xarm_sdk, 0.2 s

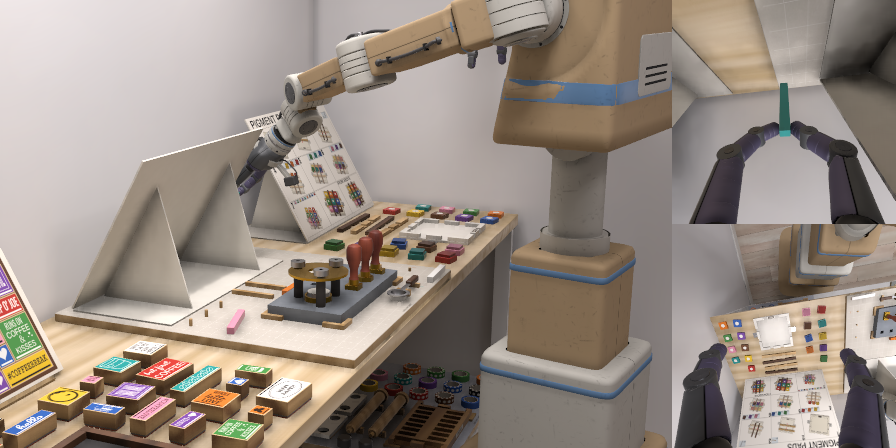R 287 -196 401, 0 0 -100, 0 100 0, 126, tips 0 -74 146, 0 74 147. L 673 168 130, 68 6 -73, -9 100 0, 9, tips 0 14 147, 0 -12 147. Base. Camera -598 1701 540, 54 -81 -23, -83 -56 1
right.set_servo_cartesian([286.8, -196.5, 400.8, 179.9, -0.1, 179.9])
right.set_gripper_position(850)
right.move_thumb(0.0, -74.4, 146.1)
right.move_index(0.0, 73.7, 146.7)
left.set_servo_cartesian([673.1, 168.5, 130.0, -179.9, 42.9, -174.9])
left.set_gripper_position(63)
left.move_thumb(0.0, 14.4, 146.6)
left.move_index(0.0, -11.6, 146.7)
base.move(0.0, 0.0, 0.0)

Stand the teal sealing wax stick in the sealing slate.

right.set_servo_cartesian([286.9, -197.1, 400.6, 180.0, -0.1, 179.9])
left.set_servo_cartesian([655.6, 173.3, 131.2, -179.9, 42.9, -174.8])
left.set_gripper_position(0)
left.move_thumb(0.0, 10.4, 145.6)
left.move_index(0.0, -5.6, 144.7)
base.move(0.0, -0.2, 0.0)
